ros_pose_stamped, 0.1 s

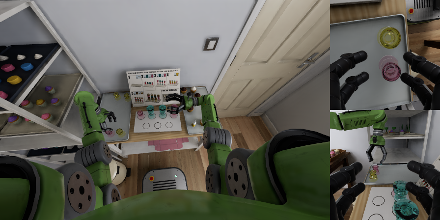R 518 -70 240, 0 100 -2, 100 0 0, 66, tips 18 -41 147, 18 41 147, -18 41 146, -18 -41 147. L 463 334 124, -11 -15 -98, -98 17 9, 53, tips 19 34 146, 18 -34 147, -18 -34 146, -18 34 146. Base. Camera 104 -7 811, 54 -5 -84, -9 -100 0
right_pose: {position: {x: 0.5185, y: -0.0695, z: 0.2399}, orientation: {x: -0.505, y: -0.504, z: -0.497, w: 0.495}}
right_gripper: {position: 0.0661}
right_thumb: {thumb_x: 0.0183, thumb_y: -0.0408, thumb_z: 0.1470}
right_index: {index_x: 0.0184, index_y: 0.0413, index_z: 0.1468}
right_middle: {middle_x: -0.0184, middle_y: 0.0409, middle_z: 0.1462}
right_ring: {ring_x: -0.0184, ring_y: -0.0407, ring_z: 0.1471}
left_pose: {position: {x: 0.4627, y: 0.3339, z: 0.1239}, orientation: {x: 0.643, y: -0.760, z: 0.020, w: 0.091}}
left_gripper: {position: 0.0525}
left_thumb: {thumb_x: 0.0189, thumb_y: 0.0342, thumb_z: 0.1461}
left_index: {index_x: 0.0184, index_y: -0.0344, index_z: 0.1469}
left_middle: {middle_x: -0.0184, middle_y: -0.0335, middle_z: 0.1465}
left_ring: {ring_x: -0.0184, ring_y: 0.0336, ring_z: 0.1463}
base: {forward: 0.0000, left: 0.0000, turn_left: 0.000}

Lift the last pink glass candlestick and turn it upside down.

right_pose: {position: {x: 0.5178, y: -0.0703, z: 0.2395}, orientation: {x: -0.502, y: -0.501, z: -0.500, w: 0.497}}
right_gripper: {position: 0.0664}
right_index: {index_x: 0.0184, index_y: 0.0412, index_z: 0.1468}
right_middle: {middle_x: -0.0184, middle_y: 0.0419, middle_z: 0.1458}
left_pose: {position: {x: 0.4558, y: 0.3573, z: 0.1152}, orientation: {x: 0.683, y: -0.728, z: -0.021, w: 0.060}}
left_gripper: {position: 0.0524}
left_index: {index_x: 0.0184, index_y: -0.0344, index_z: 0.1461}
left_middle: {middle_x: -0.0184, middle_y: -0.0336, middle_z: 0.1465}
left_ring: {ring_x: -0.0184, ring_y: 0.0337, ring_z: 0.1464}
base: {forward: 0.0001, left: 0.0000, turn_left: 0.000}
